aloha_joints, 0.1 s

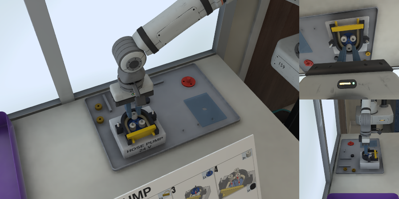R joints 3 54 65 0 60 -92, 746 -42 100, 0 -1 -100, 100 -2 0, 18. Torso joints 480. Camera 926 492 794, -26 -60 -75, -91 41 -1
[0.059, 0.946, 1.141, -0.006, 1.053, -1.605, 0.16, 0.480]

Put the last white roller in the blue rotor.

[0.058, 0.956, 1.141, -0.005, 1.044, -1.605, 0.11, 0.480]
